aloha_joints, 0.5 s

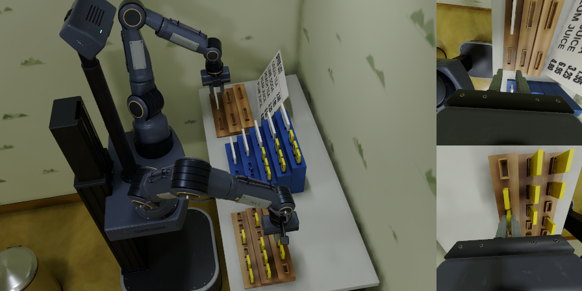R joints 27 31 11 97 -33 51 -86, 457 -361 80, -1 0 -100, -100 0 1, 7. L joints -36 5 -40 120 -20 57 -83, 344 268 184, 0 0 -100, 100 0 0, 28. Torso joints 504. Base. Camera 267 -1039 1370, 3 66 -75, 99 -13 -8
[-0.627, 0.085, -0.699, 2.087, -0.354, 0.995, -1.445, 0.26, 0.465, 0.540, 0.194, 1.696, -0.572, 0.893, -1.510, 0.06, 0.504, 0.000, 0.000, 0.000]

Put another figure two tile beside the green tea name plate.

[-0.627, 0.086, -0.700, 2.086, -0.354, 0.996, -1.446, 0.26, 0.354, 0.434, 0.233, 1.740, -0.538, 1.000, -1.410, 0.00, 0.504, 0.000, 0.000, 0.000]
